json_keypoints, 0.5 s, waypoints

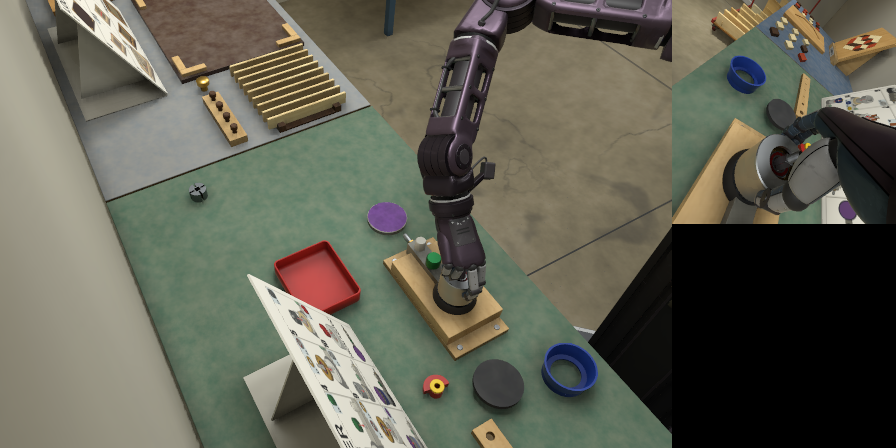R 447 -192 101, 0 -1 -100, 20 98 -1, 56, tips 14 6 105, 20 76 106, 5 74 106, -8 34 48, -18 35 44. Base. Camera 873 152 861, -31 -54 -78, -87 50 0
{"arm": {"points": [446.6, -190.4, 221.4, 439.1, -229.1, 101.8, 454.3, -154.5, 100.9], "thumb": [13.5, 6.2, 104.6], "index": [19.9, 75.7, 106.4], "middle": [5.2, 74.1, 105.5], "ring": [-8.4, 34.3, 48.3], "little": [-18.4, 34.7, 43.6]}, "base": [0.0, 0.0, 0.000]}

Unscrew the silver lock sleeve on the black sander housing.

{"arm": {"points": [446.9, -189.9, 221.5, 466.8, -213.6, 101.5, 426.2, -167.3, 101.4], "thumb": [11.7, 20.7, 103.6], "index": [19.8, 75.1, 106.9], "middle": [5.2, 64.3, 104.4], "ring": [-8.4, 35.2, 47.3], "little": [-18.2, 34.8, 43.5]}, "base": [0.1, 0.2, 0.000]}
